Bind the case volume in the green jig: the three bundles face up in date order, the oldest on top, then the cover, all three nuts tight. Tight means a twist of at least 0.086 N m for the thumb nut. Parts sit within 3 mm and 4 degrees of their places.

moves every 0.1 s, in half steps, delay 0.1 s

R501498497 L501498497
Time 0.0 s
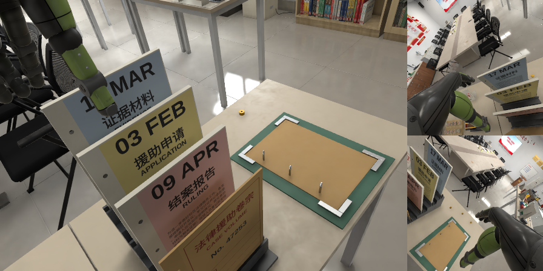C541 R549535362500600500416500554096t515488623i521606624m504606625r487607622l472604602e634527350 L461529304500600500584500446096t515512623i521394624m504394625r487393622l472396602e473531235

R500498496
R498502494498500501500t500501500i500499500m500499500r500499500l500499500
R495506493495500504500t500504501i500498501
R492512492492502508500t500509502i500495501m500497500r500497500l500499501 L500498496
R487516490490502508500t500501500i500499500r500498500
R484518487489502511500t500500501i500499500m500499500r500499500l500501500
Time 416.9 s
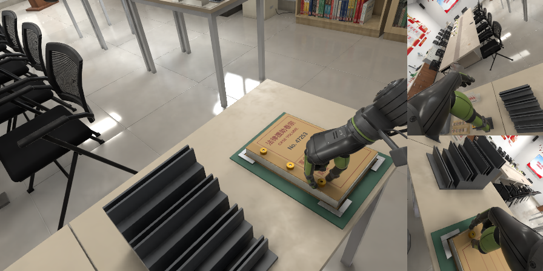C541 R543629347500600500402500518004t503533624i528559626m507545569r490541562l479540557e631543363 L461506304500600500584500446096t515512623i521394624m504394625r487393622l472396602e471508234

Rt511515497i493485495
Rt513509498i494489496
Ri495490496
Rt513509498
Rt512511496
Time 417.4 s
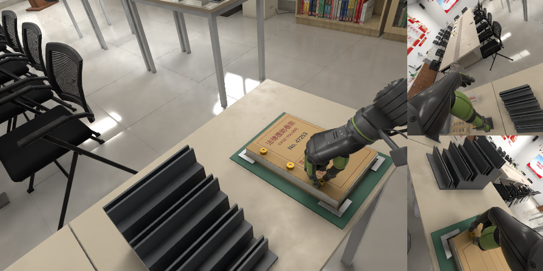C541 R543629347499600500402499518000t506536624i524555625m507545569r490541562l479540557e631543363 L461506304500600500584500446096t515512623i521394624m504394625r487393622l472396602e471508234

Rt512513496i496489495
Rt512514495i496488494
Rt512514495i496487494
Rt511515494
Rt509516494
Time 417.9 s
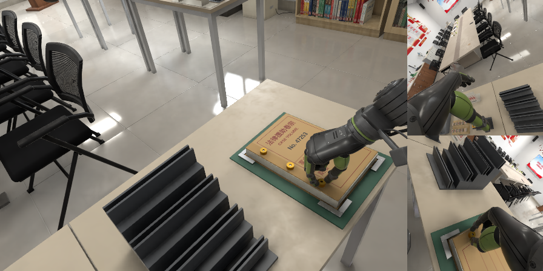C541 R543629347499600500402499518003t512533624i518559626m507545569r490541562l479540557e631543363 L461506304500600500584500446096t515512623i521394624m504394625r487393622l472396602e471508234

Rt503500499i498501500
R501498497t502497500i498504500
Rt502496500i498505500
Rt499497500i501504500
Rt492499500i506501500
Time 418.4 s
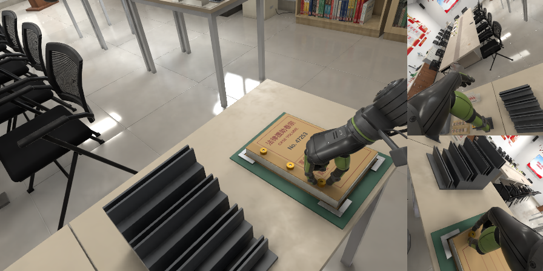C541 R543629347499600500402500518009t517529624i515563626m507545569r490541562l479540557e631543363 L461506304500600500584500446096t515512623i521394624m504394625r487393622l472396602e471508234

Rt488503500i511497500
Rt487506500i511494500
Rt493508499i506493499
Rt502510499i499490498
Rt510513498i495486496
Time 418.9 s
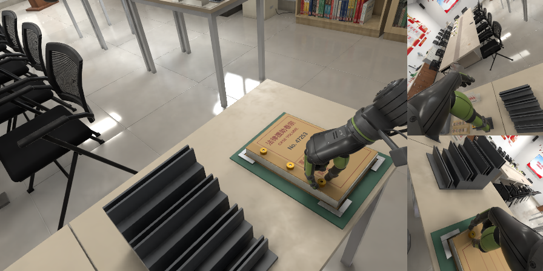C541 R543629347500600500402500518001t502535624i528558625m507545569r490541562l479540557e631543363 L461506304500600500584500446096t515512623i521394624m504394625r487393622l472396602e471508234

Rt512514497i494486495
Rt512509498i495490496
Rt512509498
Ri495490495
Rt512511496
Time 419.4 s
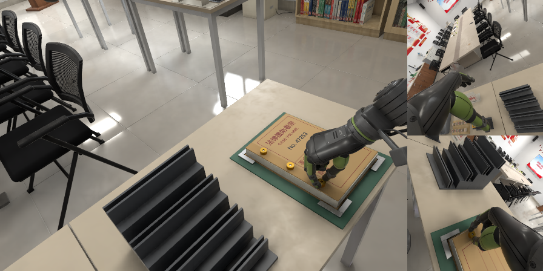C541 R543629347499600500402499518000t506536624i524555625m507545569r490541562l479540557e631543363 L461506304500600500584500446096t515512623i521394624m504394625r487393622l472396602e471508234

Rt513512496i496488495
Rt513513495i496488495
Rt512514495i496487495
Rt511516494
hold
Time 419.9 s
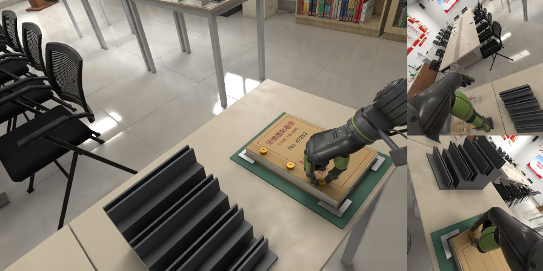C541 R543629347499600500402499518004t513533624i517559626m507545569r490541562l479540557e631543363 L461506304500600500584500446096t515512623i521394624m504394625r487393622l472396602e471508234

Rt502499500i499502500
Rt501496500i499505500
Rt500496500i500505500
Rt495498499i504503499
Rt489501500i509499500
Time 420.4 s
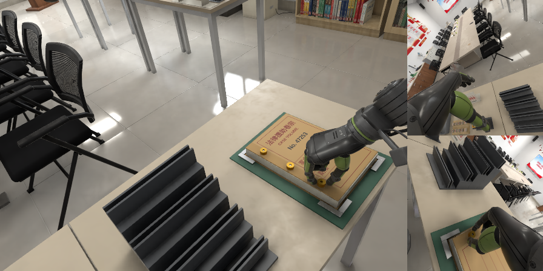C541 R543629347499600500402500518010t516529624i515563626m507545569r490541562l479540557e631543363 L461506304500600500584500446096t515512623i521394624m504394625r487393622l472396602e471508234

Rt487505500i512495500
Rt490507500i509493500
Rt499509499i503491499
Rt507512498i496488497
Rt511514497i493486495
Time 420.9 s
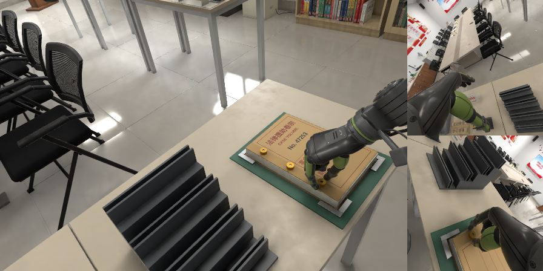C541 R543629347500600500402500518000t503536624i528556625m507545569r490541562l479540557e631543363 L461506304500600500584500446096t515512623i521394624m504394625r487393622l472396602e471508234

Rt512509498i494490496
Rt512509498
Rt512510498
Rt512511496i496489495
Rt513512496
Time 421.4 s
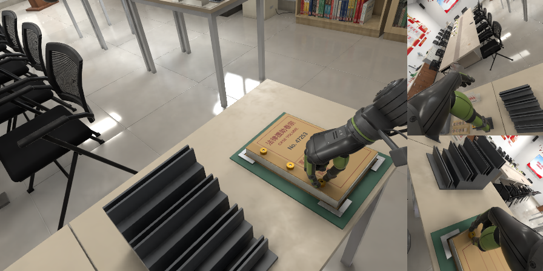C541 R543629347499600500402500518000t507536624i524556625m507545569r490541562l479540557e631543363 L461506304500600500584500446096t515512623i521394624m504394625r487393622l472396602e471508234

Rt513513495i496488494
Ri497487494
Rt510516494
Ri499485495
Rt503499499i497501500
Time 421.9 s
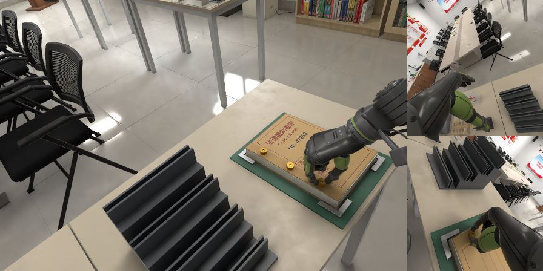C541 R543629347499600500402500518004t514533624i518559625m507545569r490541562l479540557e631543363 L461506304500600500584500446096t515512623i521394624m504394625r487393622l472396602e471508234

Rt503496500i498504500
Rt501496500i499505500
Rt497497500i502503500
Rt491500500i507501500
Rt487504500i511496500
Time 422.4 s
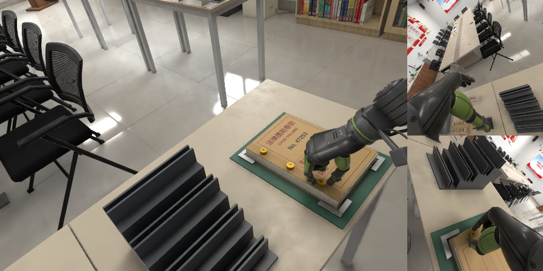C541 R543629347499600500402500518010t515529624i516564626m507545569r490541562l479540557e631543363 L461506304500600500584500446096t515512623i521394624m504394625r487393622l472396602e471508234

Rt488506500i511494500
Rt495508499i505493499
Rt504511499i498489498
Rt511514498i494486496
Rt513510499
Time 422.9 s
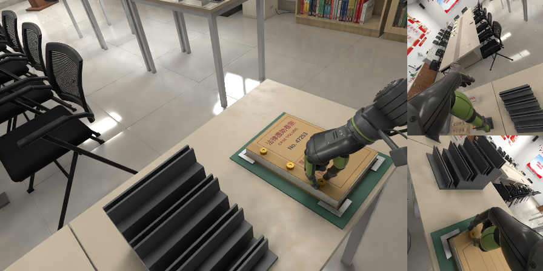C541 R543629347500600500402500518000t504537624i526555625m507545569r490541562l479540557e631543363 L461506304500600500584500446096t515512623i521394624m504394625r487393622l472396602e471508234

hold
Rt512509498i495490496
Rt512510497i495489495
Rt513511496i495489494
Rt513513495i496488494
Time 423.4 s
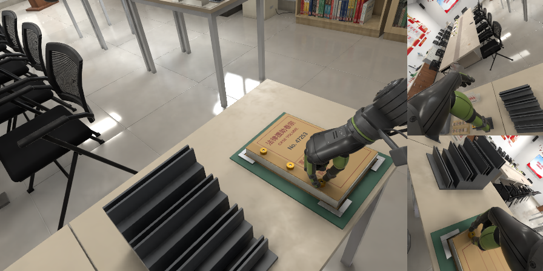C541 R543629347499600500402499518000t507535624i523556626m507545569r490541562l479540557e631543363 L461506304500600500584500446096t515512623i521394624m504394625r487393622l472396602e471508234

hold
Rt511515494i497486494
hold
Rt504500499i498501500
Rt502498499i500503500
